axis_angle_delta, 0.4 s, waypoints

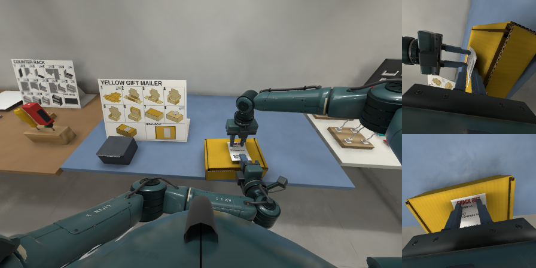R 522 -156 92, 0 0 -100, 3 -100 0, 34. L 434 -159 102, 97 3 -25, -25 -1 -97, 12. Base. Head 0 45. Camera 110 0 560, 71 0 -71, 0 -100 0

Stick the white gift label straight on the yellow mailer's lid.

right position: -0.4 0.0 -0.1; rotation: -0.14 0.98 0.11 0.2; gripper: 3.4
left position: -3.1 0.7 1.1; gripper: 2.1
base: 0.0 0.0 0.0
head: -0.1 0.0
